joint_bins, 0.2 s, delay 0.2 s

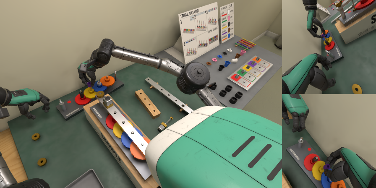R joints 130 10 -97 55 96 -65 24, 722 20 95, -6 2 -100, 92 39 -5, 10, tips 15 34 124, 24 60 126, 6 57 125, -10 43 58, -22 41 53. L joints 114 30 -65 35 104 -94 -66, 708 249 69, 0 0 -100, -25 97 0, 33, tips 15 -22 125, 24 -70 125, 7 -71 126, -10 -40 66, -21 -39 59. Torso joints 82. Base. Camera 201 189 621, 48 -46 -75, -62 -78 8

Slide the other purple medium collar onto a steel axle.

128 128 128 128 128 128 128 0 128 128 128 128 128 128 128 128 128 128 128 128 128 128 128 128 128 128 128 128 128 128 88 128 128 128 128 128 128 128 128 128 128 128 128 128 128 128 128 128 128 128
